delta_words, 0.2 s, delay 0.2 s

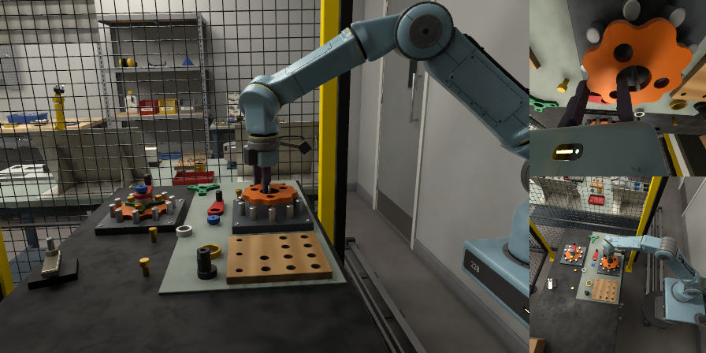R -5 254 820, 1 100 0, 40 0 -92, 41. Base. Camera 318, -1 27 96, 100 3 0

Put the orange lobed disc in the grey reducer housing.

R down 1 tipaway 0 close 39
